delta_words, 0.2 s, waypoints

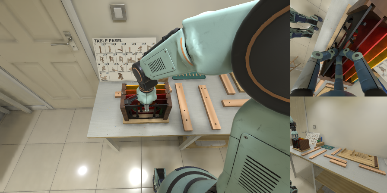R 7 546 305, 1 100 3, -2 -3 100, 0, tips 0 -10 146, 6 4 146, -5 4 147. Base. Camera 742, 0 84 55, 100 0 0

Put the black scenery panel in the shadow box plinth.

R down 2 near 1 open 12t500516490i480488485m521487483 B500500500
